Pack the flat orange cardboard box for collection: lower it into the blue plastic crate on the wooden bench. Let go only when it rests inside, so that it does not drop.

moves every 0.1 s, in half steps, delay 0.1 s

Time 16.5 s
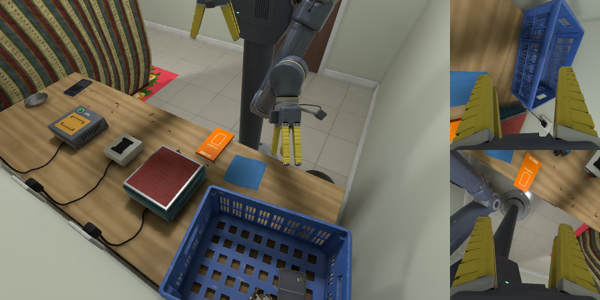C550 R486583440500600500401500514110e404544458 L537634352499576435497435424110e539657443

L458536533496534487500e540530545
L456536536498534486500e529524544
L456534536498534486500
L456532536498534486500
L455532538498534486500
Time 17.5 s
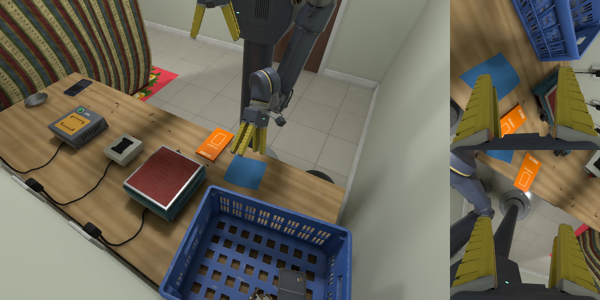C550 R486583440500600500401500514110e404544458 L512652373479576439435442450110e553666465

L458528541499534484500e528508511
L458526541499534484500
L460526541500534485500
L462526540500534485500
L464524540499534484500
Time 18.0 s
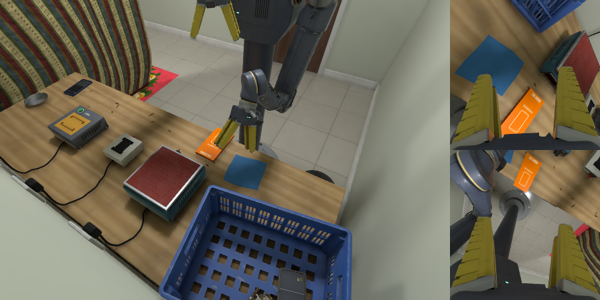C550 R486583440500600500401500514110e404544458 L501660384473580446415454475110e559668467

L466524541499534484500e509502508
L466524541499534484500e503502510
L466522541499534484500
L469520538501532483500
L473520537501532483500
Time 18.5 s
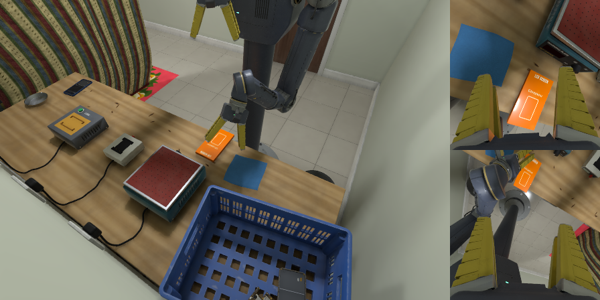C550 R486583440500600500401500514110e404544458 L492666396471584455405469505110e562668467

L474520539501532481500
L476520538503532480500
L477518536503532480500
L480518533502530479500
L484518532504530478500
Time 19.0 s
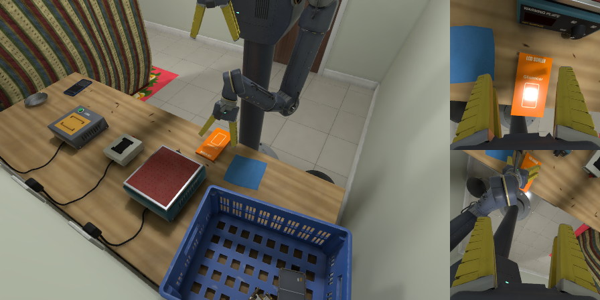C550 R486583440500600500401500514110e404544458 L486672406476590463406488533110e563668460

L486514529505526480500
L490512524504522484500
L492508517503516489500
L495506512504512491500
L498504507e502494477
